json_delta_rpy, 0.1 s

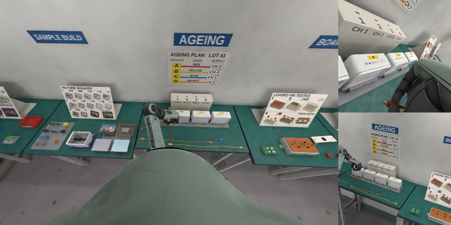R 529 -37 943, -12 -16 -98, 41 -91 9, 0, tips 23 41 129, 25 63 131, 8 54 76, -13 51 68. Base. Camera 103 -2 1676, 58 -1 -81, -2 -100 0

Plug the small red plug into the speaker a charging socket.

{"arm": {"position": {"x": 7.0, "y": 12.3, "z": 2.9}, "rotation": {"roll": -2.9, "pitch": 4.0, "yaw": 5.0}, "index": {"index_x": -0.1, "index_y": 1.0, "index_z": 0.2}}}
